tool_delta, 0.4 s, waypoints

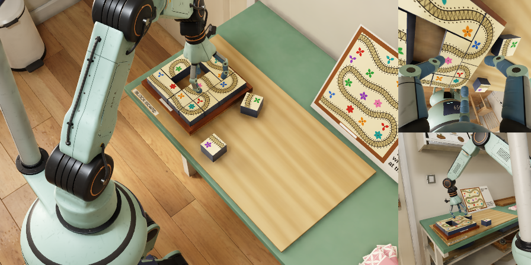R -61 1235 963, 14 97 -21, 54 -25 -80, 84, tips 0 -50 146, 43 25 146, -43 25 146. Base. Camera 1345, -6 85 53, 100 7 0

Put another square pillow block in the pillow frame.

R523533505508493532489t500506500i493496500m508495500 B500500500
